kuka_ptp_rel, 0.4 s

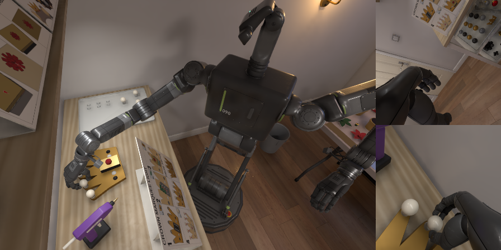R joints 28 38 -8 73 34 -63 8, 552 -468 59, 0 1 -100, 98 -21 0, 27, tips 14 25 124, 24 67 125, 6 66 125, -10 40 62, -21 39 56. L joints 39 138 -114 139 57 26 -30, 113 434 162, 36 27 -89, -77 63 -11, 60, tips 15 -9 124, 21 -84 125, 4 -84 125, -12 -85 122, -27 -84 111. Torso joints 375. Base. Camera 632 90 896, -58 -31 -75, -53 85 5

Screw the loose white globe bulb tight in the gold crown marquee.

R: PTP_REL {A1 5.04, A2 -10.41, A3 0.04, A4 -2.08, A5 -31.80, A6 -17.41, A7 41.04}
R: GRIP(12.0)
R: SET_thumb({thumb_x 1.1, thumb_y 0.6, thumb_z 0.7})
R: SET_ring({ring_x 0.1, ring_y 0.9, ring_z -2.9})
R: SET_little({little_x -0.6, little_y 0.3, little_z -2.2})
